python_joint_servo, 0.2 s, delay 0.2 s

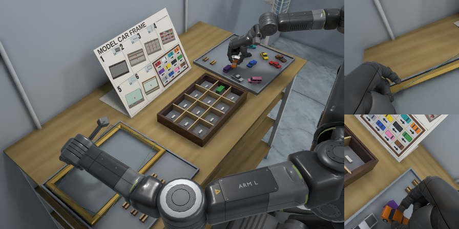R joints 69 79 -75 106 69 -48 25, 482 -399 76, -1 1 -100, 99 13 -1, 6, tips 15 32 124, 15 61 125, 7 44 63, -10 41 57, -22 41 51. L joints 84 46 -84 52 102 -48 2, 671 352 95, -2 -31 -95, -100 5 0, 55, tips 15 1 124, 15 -94 125, 6 -44 74, -10 -40 66, -22 -39 60. Torso joints 265. Base. Camera 129 701 868, 38 -60 -71, -85 -52 -1
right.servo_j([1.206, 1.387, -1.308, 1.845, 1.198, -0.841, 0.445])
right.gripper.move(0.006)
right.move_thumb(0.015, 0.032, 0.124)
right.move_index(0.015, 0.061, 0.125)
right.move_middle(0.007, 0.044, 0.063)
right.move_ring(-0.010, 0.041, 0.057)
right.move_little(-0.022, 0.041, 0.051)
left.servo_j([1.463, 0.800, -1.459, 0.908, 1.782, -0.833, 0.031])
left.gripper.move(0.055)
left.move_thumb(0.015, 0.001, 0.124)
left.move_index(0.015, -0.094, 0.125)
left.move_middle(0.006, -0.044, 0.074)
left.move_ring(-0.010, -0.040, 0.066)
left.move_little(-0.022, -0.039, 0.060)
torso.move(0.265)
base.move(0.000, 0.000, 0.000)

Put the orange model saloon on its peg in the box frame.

right.servo_j([1.285, 1.049, -1.351, 1.845, 0.867, -1.125, 0.955])
right.gripper.move(0.000)
right.move_thumb(0.017, 0.045, 0.120)
right.move_index(0.017, 0.047, 0.120)
right.move_middle(0.007, 0.045, 0.062)
right.move_ring(-0.011, 0.042, 0.057)
right.move_little(-0.022, 0.042, 0.050)
left.servo_j([1.463, 0.803, -1.459, 0.912, 1.782, -0.832, 0.033])
left.move_thumb(0.015, 0.001, 0.125)
left.move_index(0.015, -0.095, 0.126)
left.move_middle(0.006, -0.043, 0.073)
left.move_little(-0.021, -0.039, 0.060)
